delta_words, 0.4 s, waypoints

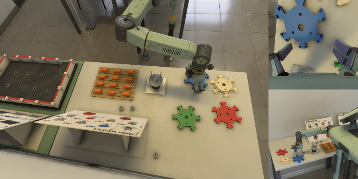R 223 814 455, 0 100 0, 25 0 -97, 120. Base. Camera 838, -10 88 47, 99 12 0

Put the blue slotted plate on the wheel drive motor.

R right 38 up 6 away 33 cw 2
